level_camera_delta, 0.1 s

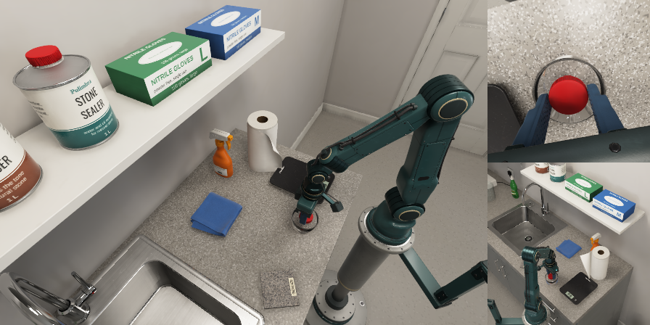R 179 757 467, 0 100 0, -53 0 -85, 45. Camera 819, -3 73 69, 100 4 0

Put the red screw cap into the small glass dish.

R499528500500500500494
